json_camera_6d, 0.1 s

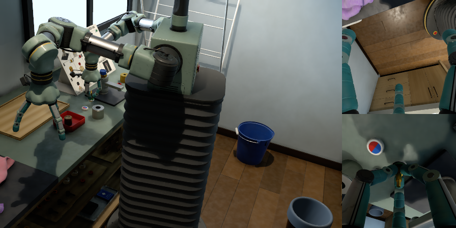R -408 -96 1939, -12 86 50, 28 -45 85, 7, tips 0 -11 146, 10 5 146, -11 7 147. L -384 33 1160, -11 86 50, 15 -48 86, 142, tips 0 82 147, 71 -41 147, -71 -41 147. Base. Camera 1786, 11 -86 -50
{"right": {"position": [-0.408, -0.096, 1.939], "rotation": [-0.953, -0.240, 0.186, 0.280, -0.455, 0.846], "gripper": 0.007, "thumb": [0.000, -0.011, 0.146], "index": [0.010, 0.005, 0.146], "middle": [-0.011, 0.007, 0.147]}, "left": {"position": [-0.384, 0.033, 1.160], "rotation": [-0.983, -0.169, 0.075, 0.149, -0.481, 0.864], "gripper": 0.142, "thumb": [0.000, 0.082, 0.147], "index": [0.071, -0.041, 0.147], "middle": [-0.071, -0.041, 0.147]}, "base": [0.000, 0.000, 0.000]}

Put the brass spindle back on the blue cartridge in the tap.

{"right": {"position": [-0.399, -0.146, 1.925], "rotation": [-0.953, -0.238, 0.187, 0.280, -0.455, 0.845], "gripper": 0.000, "thumb": [0.000, 0.002, 0.139], "index": [-0.006, -0.004, 0.136], "middle": [0.007, -0.005, 0.136]}, "left": {"position": [-0.384, 0.033, 1.160], "rotation": [-0.983, -0.170, 0.074, 0.148, -0.481, 0.864], "gripper": 0.142, "thumb": [0.000, 0.082, 0.147], "index": [0.071, -0.041, 0.147], "middle": [-0.071, -0.041, 0.147]}, "base": [0.000, 0.000, 0.000]}
